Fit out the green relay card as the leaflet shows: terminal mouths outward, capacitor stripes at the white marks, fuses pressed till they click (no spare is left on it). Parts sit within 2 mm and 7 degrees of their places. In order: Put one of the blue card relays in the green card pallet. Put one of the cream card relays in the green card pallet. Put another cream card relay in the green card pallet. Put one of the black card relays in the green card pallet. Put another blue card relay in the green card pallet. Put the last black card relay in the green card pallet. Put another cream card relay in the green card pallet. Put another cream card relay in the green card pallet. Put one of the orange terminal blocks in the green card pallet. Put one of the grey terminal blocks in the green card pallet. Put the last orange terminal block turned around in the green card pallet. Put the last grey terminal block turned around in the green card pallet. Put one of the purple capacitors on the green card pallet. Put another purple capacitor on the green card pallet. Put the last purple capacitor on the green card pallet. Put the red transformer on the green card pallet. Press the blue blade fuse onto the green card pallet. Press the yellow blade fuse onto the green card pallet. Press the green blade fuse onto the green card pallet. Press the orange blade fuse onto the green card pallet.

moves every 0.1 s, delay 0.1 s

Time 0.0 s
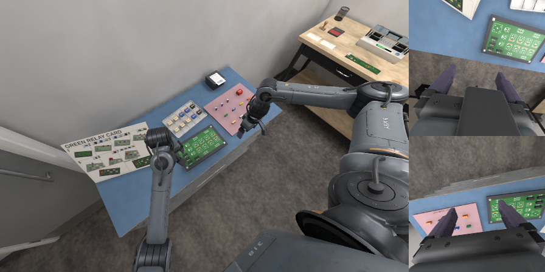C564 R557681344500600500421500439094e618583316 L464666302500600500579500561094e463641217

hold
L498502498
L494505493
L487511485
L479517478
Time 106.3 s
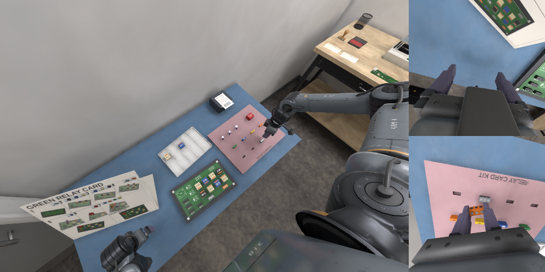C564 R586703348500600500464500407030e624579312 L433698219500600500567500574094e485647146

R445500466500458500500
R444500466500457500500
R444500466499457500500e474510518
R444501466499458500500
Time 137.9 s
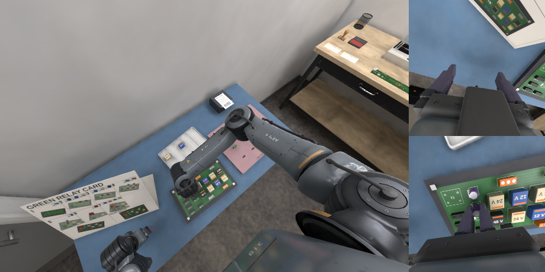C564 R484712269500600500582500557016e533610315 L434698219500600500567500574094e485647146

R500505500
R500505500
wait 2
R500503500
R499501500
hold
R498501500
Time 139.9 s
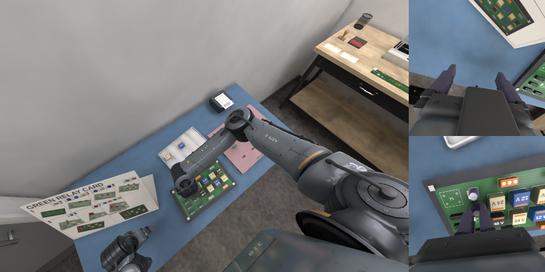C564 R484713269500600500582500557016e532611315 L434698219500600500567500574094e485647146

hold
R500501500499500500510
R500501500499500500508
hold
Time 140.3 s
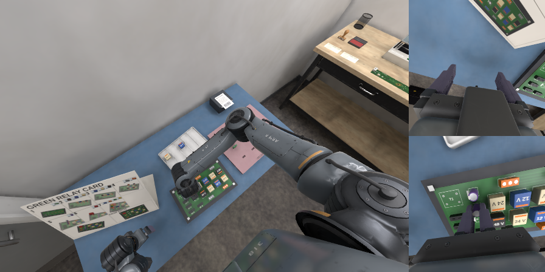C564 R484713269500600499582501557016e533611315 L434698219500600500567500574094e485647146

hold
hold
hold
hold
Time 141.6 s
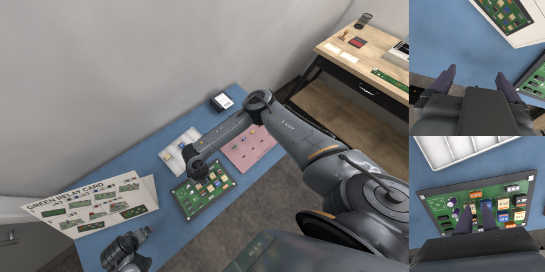C564 R499702291501600499581500559024e552599328 L434698220500600500567500574094e485647146

R538502555500498500500
R537501555
R537500555500499500500e543482504
R537501555500499500500e539482502
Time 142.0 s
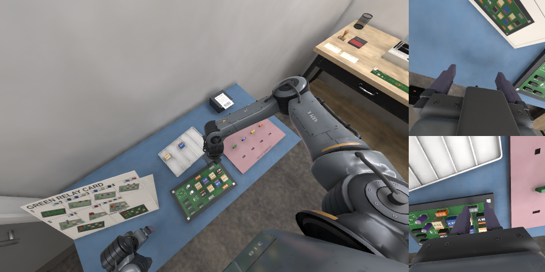C564 R515703315501600499580500561032e574591332 L434698219500600500567500574094e485647146

R537501555500499500500e535486499
R538501555500499500500e531489497
R538501555e525489497
R537501555501498500500
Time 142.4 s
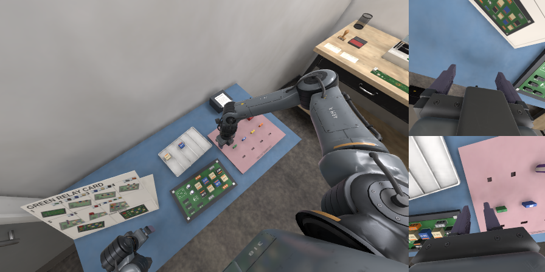C564 R532703340501600499579500562032e587586331 L434698219500600500567500574094e485647146

R537500555
R536501553500499500500
R532504547
R525507538501499500500
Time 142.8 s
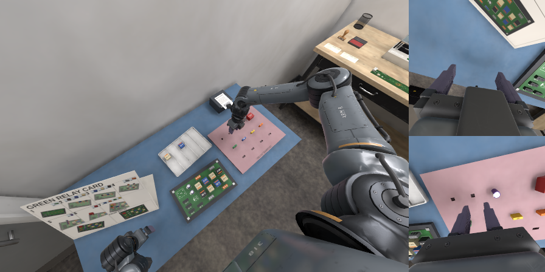C564 R548704363500600499577500563032e591585330 L434698220500600500567500574094e485647146

R515510522
R507512509
R502508502500500500500
hold
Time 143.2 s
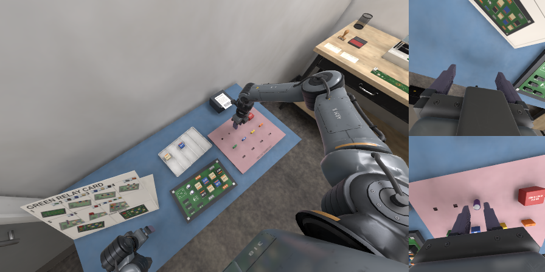C564 R552708370500600499577500564032e589587330 L434698219500600500567500574094e485647146

R499500501
hold
hold
hold
hold
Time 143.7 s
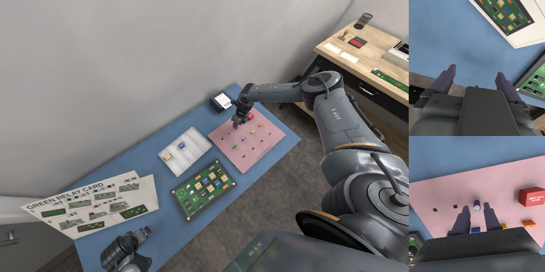C564 R552708370500600500577500564032e589588330 L434698219500600500567500574094e485647146

R500503500
R500507499
R500511499
R500512499500499500500
R500510500
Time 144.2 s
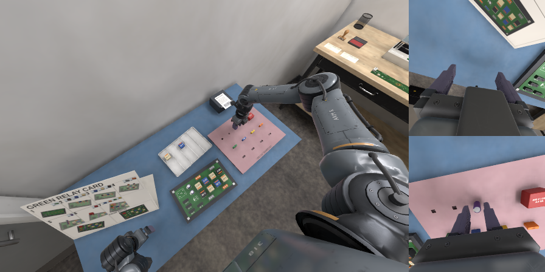C564 R552712369500600500577500564032e587590330 L434698219500600500567500574094e485647146

R500508500
R500504500
hold
R501500500500500500476
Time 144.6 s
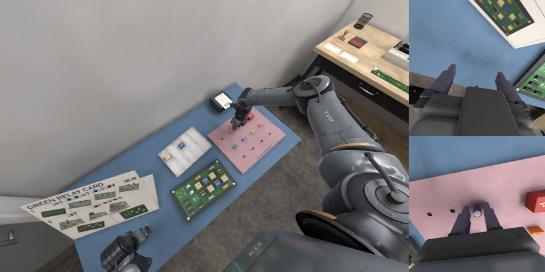C564 R552715369500600500576500565032e586591330 L434698219500600500567500574094e485647146

hold
hold
hold
hold
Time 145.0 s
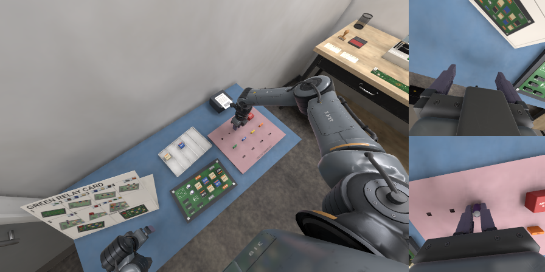C564 R552715369500600500576500565017e586591330 L434698219500600500567500574094e485647146

hold
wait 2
R499494500
R499486500
R498473498
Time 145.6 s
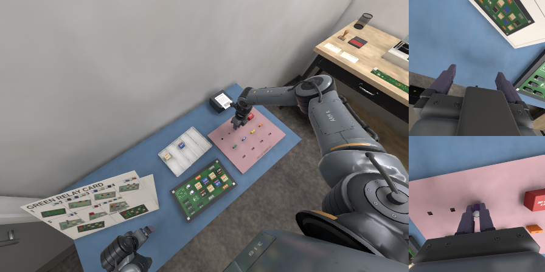C564 R552712369500600500576500565016e587590330 L434698219500600500567500574094e485647146

R496466492e516476501
R486471475500501500500
R475483457
R469493447499501500500
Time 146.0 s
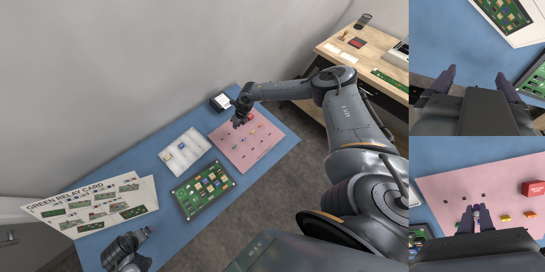C564 R546700358500600500577500564016e594582330 L434699220500600500567500574094e485647146

R467498446
R468500445500501500500
R468500445500502500500
R468501444e476508505
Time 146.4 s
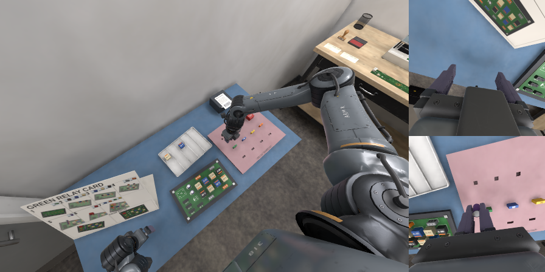C564 R531699334500600500578500562016e590585330 L434698219500600500567500574094e485647146

R467500445499501500500e470509505
R467500445500501500500e466512504
R468500445500502500500e462515502
R469500445e458517499
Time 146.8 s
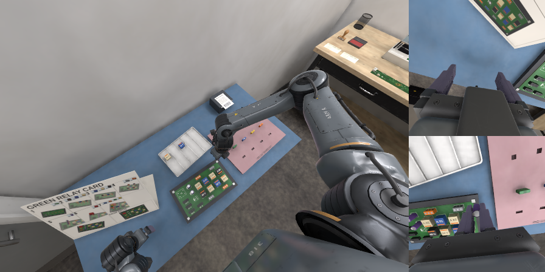C564 R517699309500600500580500561016e575590332 L434699219500600500567500574094e485647146

R468500445499501500500e453517496
R467500445499501500500
R467500445500501500500
R469500446500501500500
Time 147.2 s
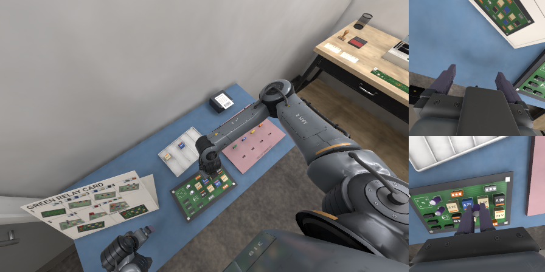C564 R503699284500600500581500559016e553598328 L434698220500600500567500574094e485647146

R470501448500502500500
R474505455
R480510465
R488518479
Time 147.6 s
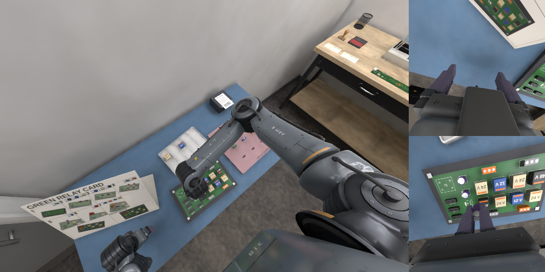C564 R491701265500600500582500558016e534606319 L433698219500600500567500574094e485647146

R494524490e491512489
R498521497
R500515500
R500508501
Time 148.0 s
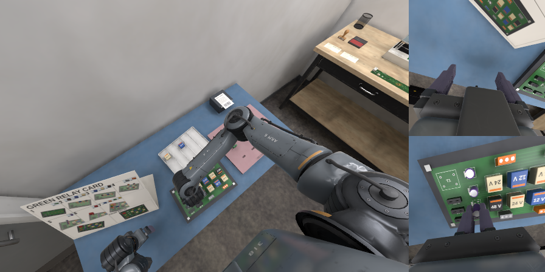C564 R490710262500600500582500558016e532610315 L434698219500600500567500574094e485647146

hold
R500500500
hold
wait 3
R500502500500501500500
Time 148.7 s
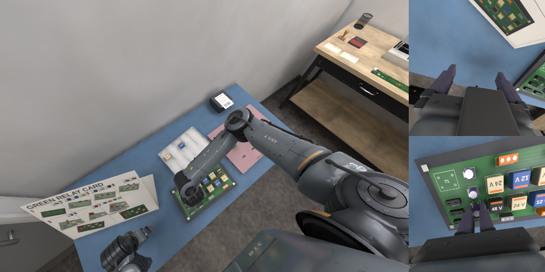C564 R490711262500600500582500558016e532611315 L434698219500600500567500574094e485647146

R500505501
R500506500
R500505500
hold
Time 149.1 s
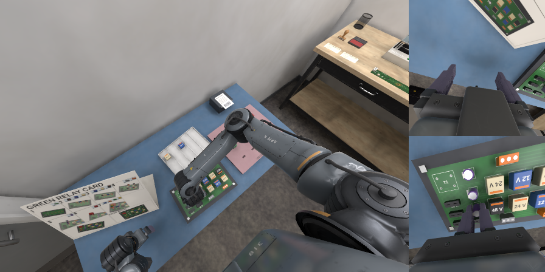C564 R490712262500600500582500557016e532611314 L434698220500600500567500574094e485647146

hold
hold
hold
R500501500500500499510
R500501500500500499508
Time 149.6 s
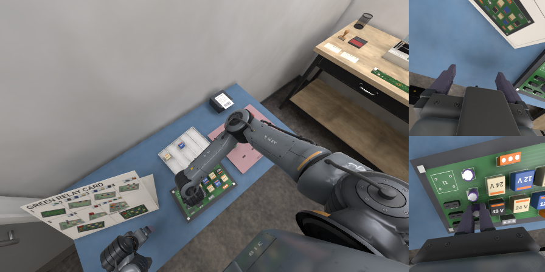C564 R490713262500600500582500557016e532612314 L434698219500600500567500574094e485647146

hold
hold
hold
R500499500
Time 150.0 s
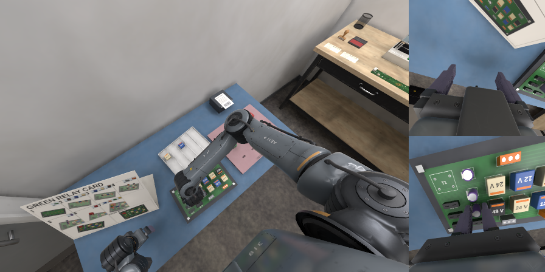C564 R490714262501600500582500557024e532612314 L434698219500600500567500574094e485647146

hold
R500500500
hold
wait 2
R500494500
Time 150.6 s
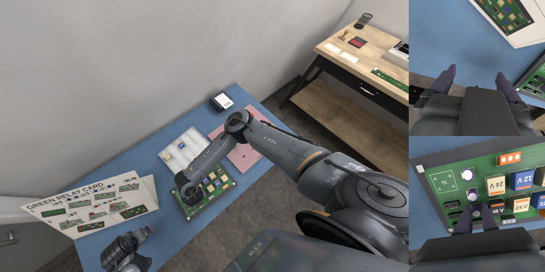C564 R490713262501600500582500557024e532612314 L434698219500600500567500574094e485647146

R501486501
R504477507500502500500
R510473515500505500500
R521481531500510500500
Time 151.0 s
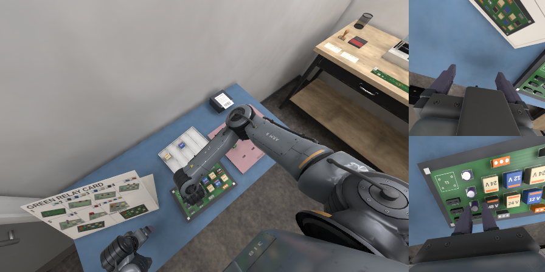C564 R492704265500600500584500554024e535607318 L433698219500600500567500574094e485647146

R531493545500515500526
R537499552500517500500e556483523
R537500552500517500500
R536501552500518500500
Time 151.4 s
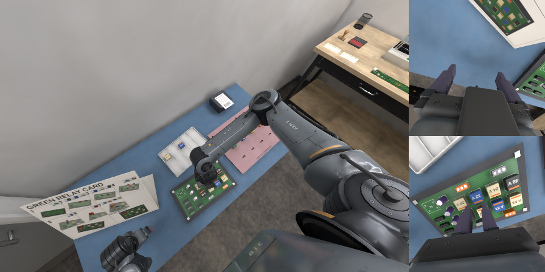C564 R506702287500600500595500532025e558600328 L434698220500600500567500574094e485647146

R536501552500518500500
R536501552500517499500
R536501552500517500500
R536500552500518500500
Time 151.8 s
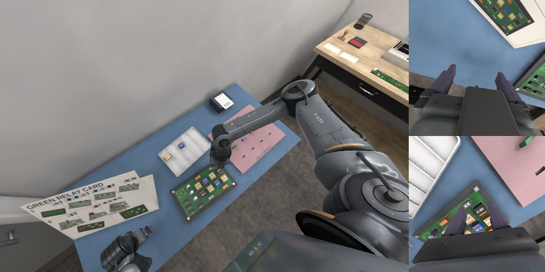C564 R522703310500600500600500505050e582594330 L433698219500600500567500574094e485647146

R536500551500517500500e536484496
R535501552500517500500e530486495
R536501552501518500500e526489494
R536500551501517500500
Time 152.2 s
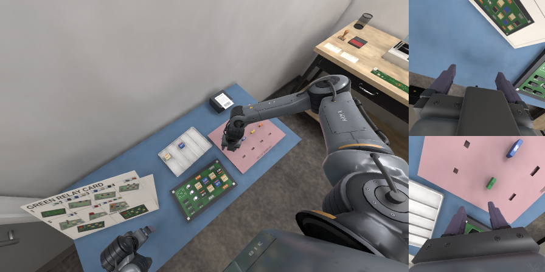C564 R538703334500600500597500478050e596588328 L434698220500600500567500574094e485647146

R536500552500517500500
R536500552500517500500
R535500552500517500500
R535501552500518500500
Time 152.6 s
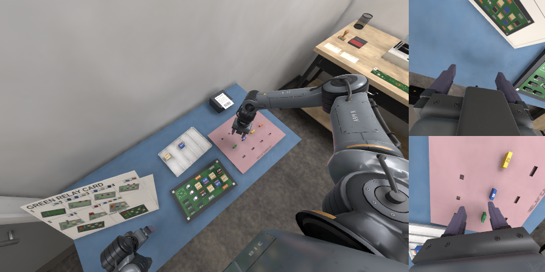C564 R554703357500600499588500453050e602586326 L434698219500600500567500574094e485647146

R535501552501518500500
R536500551501517499500
R535501550501516499500e480506507
R529503544501514500500
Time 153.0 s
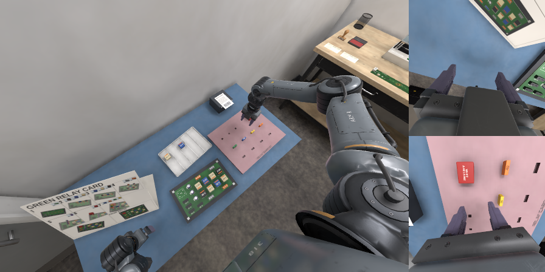C564 R570704380500600499573499431050e596588327 L434698219500600500567500574094e485647146

R523506535501512500500
R515510520500507500500
R507511509500503499500
R502507503
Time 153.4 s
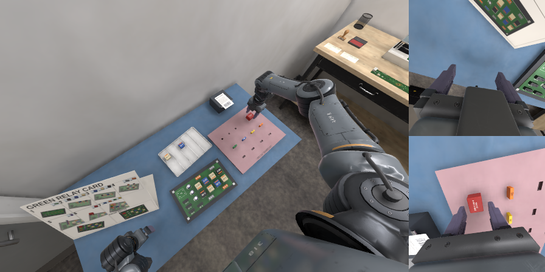C564 R577707390500600499564500423050e585595329 L434698219500600500567500574094e485647146

hold
hold
hold
hold
hold
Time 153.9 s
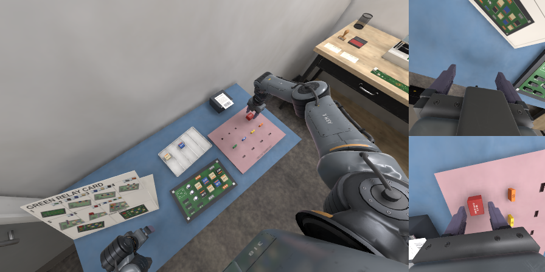C564 R577708390501600500564499423050e585595329 L434698219500600500567500574094e485647146

hold
R499503500
R499507500
R499511500500500501500
R499513501
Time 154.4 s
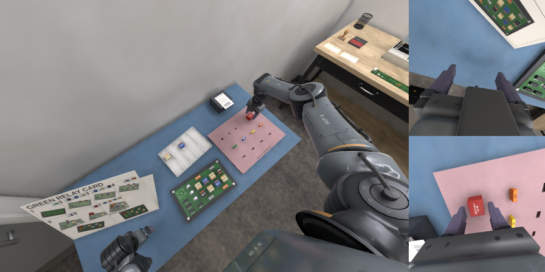C564 R577710390500600500564500423050e582598328 L433698219500600500567500574094e485647146

R499512500
R499508500
R500504501
hold
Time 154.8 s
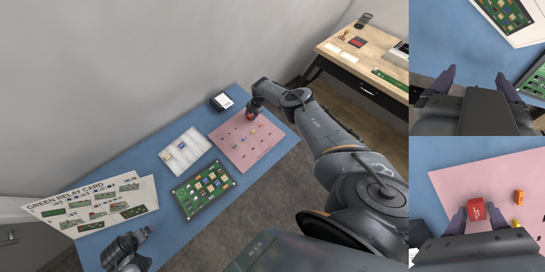C564 R577714390500600500564500423050e578602327 L434698219500600500567500574094e485647146

hold
R501500500501500500475
hold
hold
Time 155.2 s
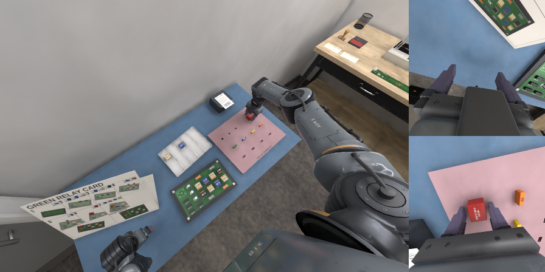C564 R577714390500600501564501423050e579601327 L434698219500600500567500574094e485647146

R499500500
hold
hold
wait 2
R500493500
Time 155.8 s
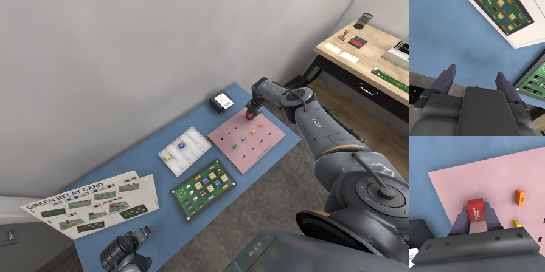C564 R576714390500600500564501423034e579601328 L434698219500600500567500574094e485647146

R500485500
R498471497499500500500
R492463491
R479470477
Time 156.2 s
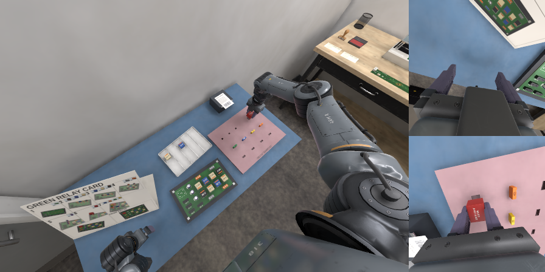C564 R575703389500600500564500423034e591591329 L434698220500600500567500574094e485647146

R466484461
R458494452500501500500e520489495
R455498451e508494498
R455499451499501501500
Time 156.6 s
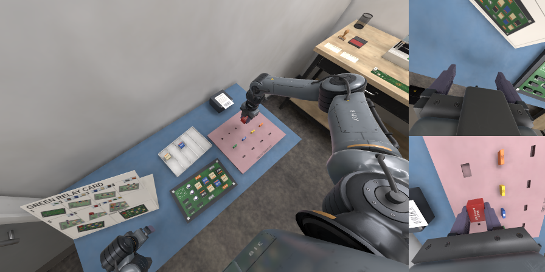C564 R558698369501600501563501422034e600585327 L434698219500600500567500574094e485647146

R455500449499501501500
R456501449
R455500450499501500500
R455500451e478509506
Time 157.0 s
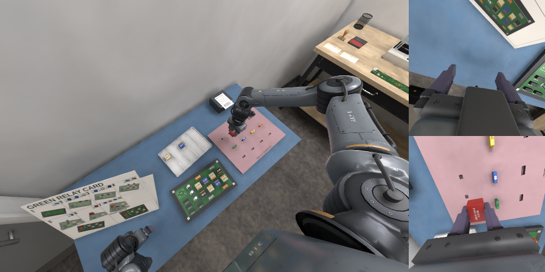C564 R538699347500600500562500421034e597589327 L434699219500600500567500574094e485647146

R455500451500501500500e473509507
R456500450500501500500e469512506
R456500450499501500500e464515504
R455499451e459516502
